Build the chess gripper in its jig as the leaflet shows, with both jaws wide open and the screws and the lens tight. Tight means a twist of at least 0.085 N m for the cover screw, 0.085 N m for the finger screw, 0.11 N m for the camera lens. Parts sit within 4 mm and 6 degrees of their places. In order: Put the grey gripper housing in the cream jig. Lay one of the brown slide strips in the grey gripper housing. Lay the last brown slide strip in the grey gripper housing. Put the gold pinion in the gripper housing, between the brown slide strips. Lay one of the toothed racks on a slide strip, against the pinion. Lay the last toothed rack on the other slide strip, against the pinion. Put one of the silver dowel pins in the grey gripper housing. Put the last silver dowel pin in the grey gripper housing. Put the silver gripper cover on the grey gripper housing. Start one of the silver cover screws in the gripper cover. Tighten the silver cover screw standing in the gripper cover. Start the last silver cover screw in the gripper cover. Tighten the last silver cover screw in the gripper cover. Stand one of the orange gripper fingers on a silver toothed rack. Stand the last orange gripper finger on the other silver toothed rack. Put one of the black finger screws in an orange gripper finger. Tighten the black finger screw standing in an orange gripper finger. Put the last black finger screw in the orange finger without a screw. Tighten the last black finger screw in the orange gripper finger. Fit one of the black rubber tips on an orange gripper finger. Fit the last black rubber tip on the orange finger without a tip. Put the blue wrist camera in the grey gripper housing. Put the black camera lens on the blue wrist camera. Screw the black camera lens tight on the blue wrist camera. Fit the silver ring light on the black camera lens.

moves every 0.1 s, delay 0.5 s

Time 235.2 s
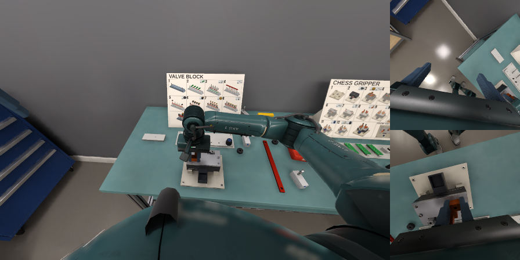C545 R499615320502600500400502505022e573567315 L382547303487596523587500549110e376500217 E490545

hold
R500500500500500500500
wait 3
R500500500500500500515
R500500500500500500509
hold
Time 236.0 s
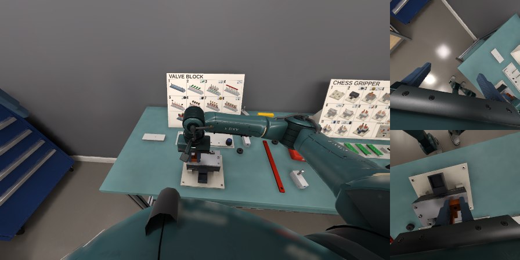C545 R499616320502600500400502505022e573567315 L382547303487596523587500549110e376500217 E490545

hold
hold
hold
hold
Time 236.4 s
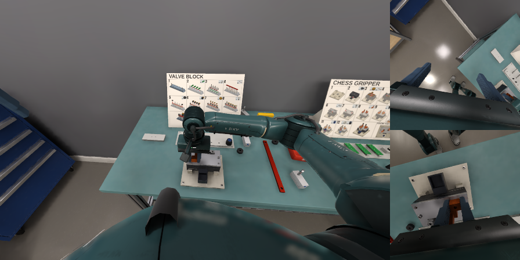C545 R500616320502600500400502505029e573567315 L382547303487596523587500549110e376500217 E490545

hold
R500497501
R500492501
R499482500
R500473500
R501466500501500500500e501480507
R505464500500501500504e506473507
R515469500500506500500e514475503
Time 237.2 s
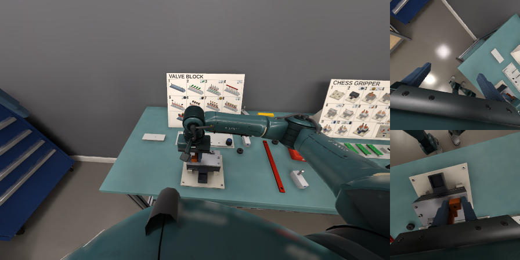C545 R500615320502600500400502505031e573567315 L382547303487596523587500549110e376500217 E490545

R528477499500511500500e526479497
R542485498500515500500e539486489
R551491497499519500500
R555494496499520500500
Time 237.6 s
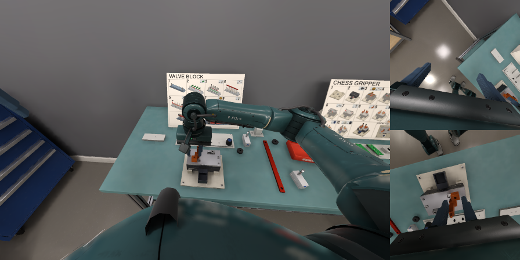C545 R500605320502600501400502505031e573561317 L382547303487596523587500549110e376500217 E490545

R557494496500521500503
R557496495500521500500
R557499496499522499503
R556501497499523499500
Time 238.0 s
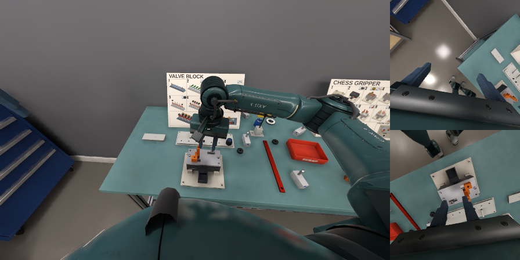C545 R511594320502600501402501520035e584552316 L382547303487596523587500549110e376500217 E490545

R555502497500523500500
R556502497500524500500
R557502496499524499500
R557502496500524499500
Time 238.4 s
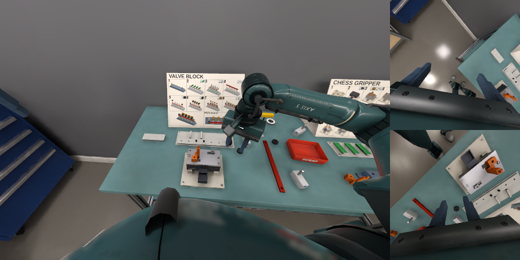C545 R534591319501600501413501549038e607549303 L382547303487596523587500549110e376500217 E490545

R556502496500525500500
R556503496500525500500
R556503498500525500500
R556504498500524499500
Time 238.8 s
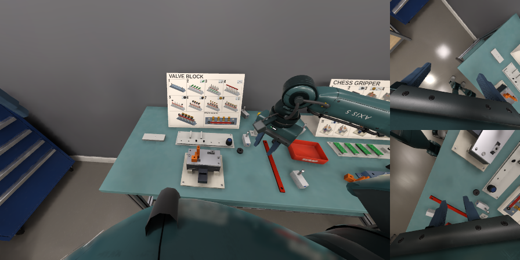C545 R561592317501600499439501579039e624544282 L382547303487596523587500549110e376500217 E490545

R556505497500524499500e502489470
R555506496500524500500e501493473
R555507496500523500500
R554510495500522500500
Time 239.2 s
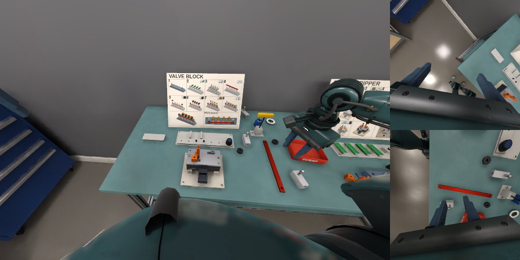C545 R585593317501600499471501596039e632536260 L382547303487596523587500549110e376500217 E490545

R554513496500521499500
R554516497500519499500
R554519497500518500500
R553521498500518500500
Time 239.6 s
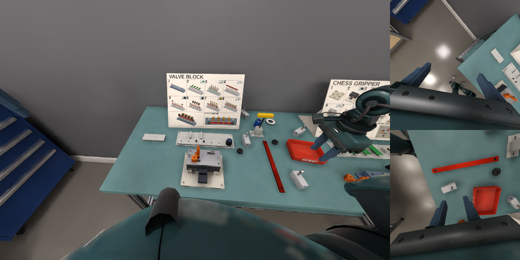C545 R608601319500600499508501600039e632537249 L381553306487596523587500549110e375505220 E490545

R551522498500517499500
R546520498500515499500
R539516497500513499500
R529511498500509499500e500507508
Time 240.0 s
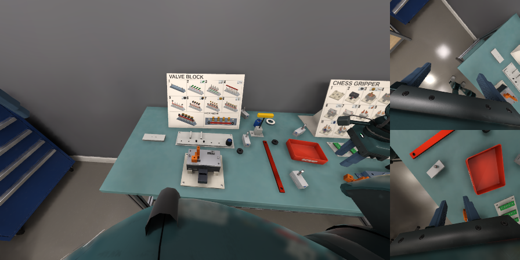C545 R632607318500600498537502593039e632534245 L381553306487596523587500549110e375505220 E490545

R517506499500505500500e500507505
R507502500
hold
hold
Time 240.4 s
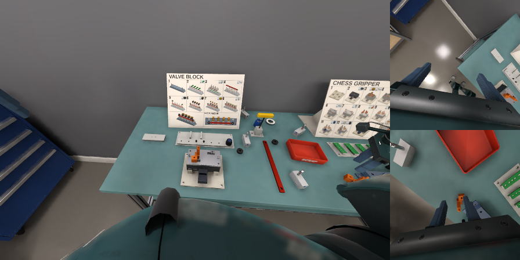C545 R653616317499600498559502581039e632536249 L381553306487596523587500549110e375505220 E490545

hold
hold
hold
hold
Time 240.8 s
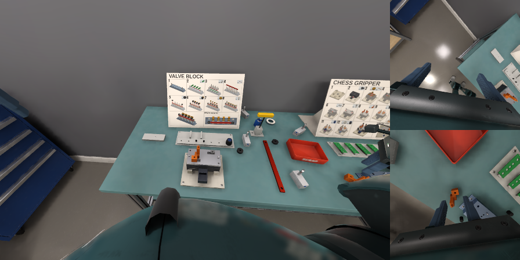C545 R660613314499600498564502577039e633533249 L382547303487596523587500549110e376500217 E490545

R500504500
R500509500
R499517500
R499523499
R500527500
R500529501
R500525500
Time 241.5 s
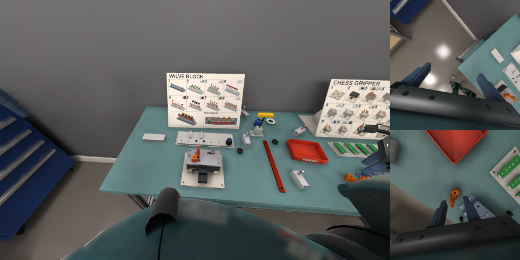C545 R660613315499600498564502577039e633533250 L382547303487596523587500549110e376500217 E490545

R499520499
R499515499
R500512500
R500508501
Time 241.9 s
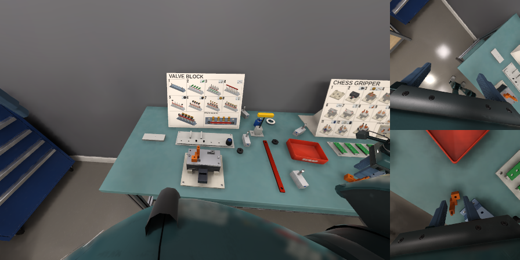C545 R660622315499600498564502577039e633535253 L382547303487596523587500549110e376500217 E490545

R500506500
hold
hold
R500500500500500500461
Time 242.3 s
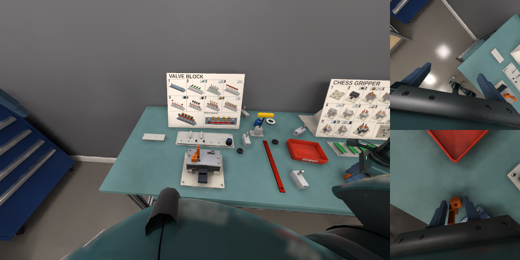C545 R659632314499600498564502577039e633537257 L382547303487596523587500549110e376500217 E490545

hold
hold
hold
hold
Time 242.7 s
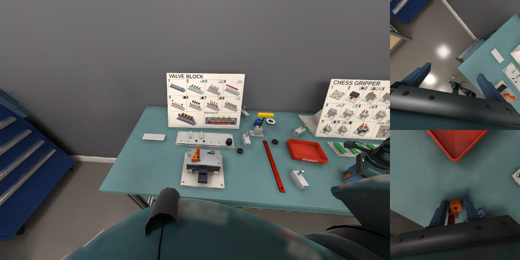C545 R660634314499600498564502577039e632538259 L382547303487596523587500549110e376500217 E490545

hold
hold
hold
R495493501500495500500
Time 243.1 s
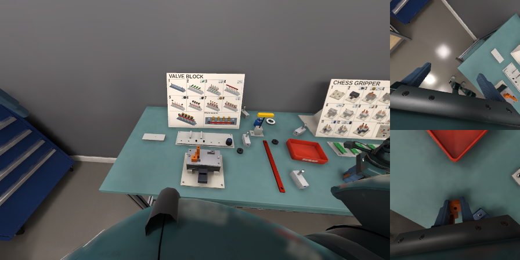C545 R660634314499600498564502577023e632538259 L382547303487596523587500549110e376500217 E490545

R487485503500487500500
R474480504500474500500
R462478505500463500500
R457477506500457500500
R457479506500456500500e501496487
R457481506500456500500
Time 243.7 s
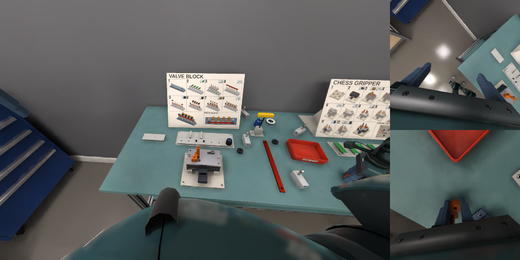C545 R659633314499600498562502578022e633538258 L382547303487596523587500549110e376500217 E490545

R458481507500457501500
R459484507500457501500
R460488507500457500500
R460491506500456500500
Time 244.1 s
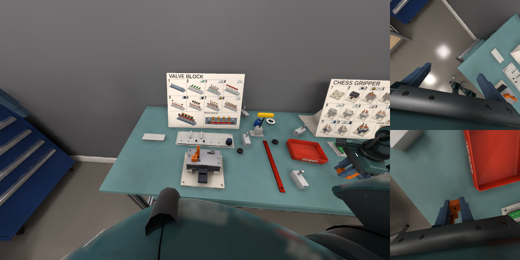C545 R644624315501600498517502599022e633533252 L382547303487596523587500549110e376500217 E490545

R462493505500456500500
R463494505500457500500
R463494504500457501500
R464495505500457501500
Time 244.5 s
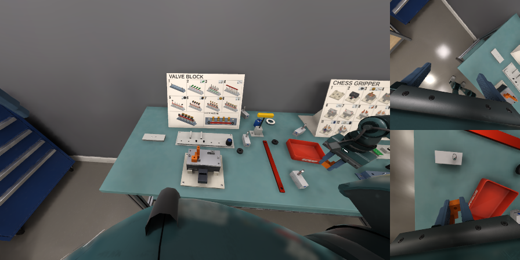C545 R626622319502600499453501588022e632538252 L381553306487596523587500549110e375505220 E490545

R464497505499457500500
R464497505500457500500
R464496505500456500500
R465495505500456500500
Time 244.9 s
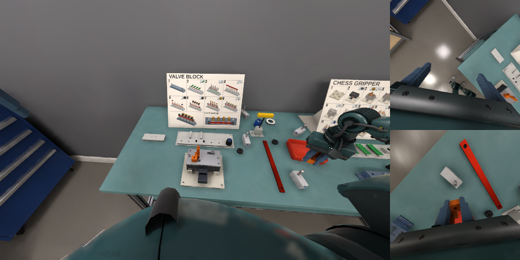C545 R611618321502600501409502541022e632539255 L381553306487596523587500549110e375505220 E490545

R465496505500457500500
R464497505500457500500
R464497505500457500500
R463496506500457501500e489507529
